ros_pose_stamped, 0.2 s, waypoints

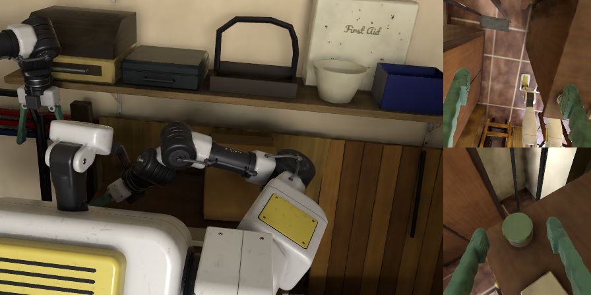R 467 93 88, 30 68 -67, 92 -40 0, 81. L 592 291 188, 0 0 -100, 0 -100 0, 124. Camera -475 -285 743, 90 6 -44, 10 -99 6
right_pose: {position: {x: 0.4671, y: 0.0932, z: 0.0878}, orientation: {x: -0.765, y: -0.500, z: -0.340, w: 0.222}}
right_gripper: {position: 0.0806}
left_pose: {position: {x: 0.5918, y: 0.2911, z: 0.1884}, orientation: {x: -1.000, y: 0.000, z: -0.001, w: 0.000}}
left_gripper: {position: 0.1240}

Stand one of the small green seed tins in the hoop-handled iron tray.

right_pose: {position: {x: 0.4718, y: 0.1045, z: 0.0668}, orientation: {x: -0.765, y: -0.500, z: -0.340, w: 0.223}}
left_pose: {position: {x: 0.5921, y: 0.2911, z: 0.1881}, orientation: {x: -1.000, y: 0.000, z: 0.000, w: 0.000}}
